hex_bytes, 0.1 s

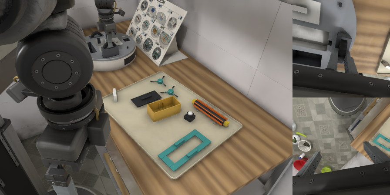R -97 332 220, 0 100 0, 16 0 99, 110. L -179 534 1041, 0 100 0, 44 0 -90, 16. Base. Camera 668, 0 64 76, 100 0 0

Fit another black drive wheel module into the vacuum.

8008008008008008000007FE80281E800800800FFF800800800
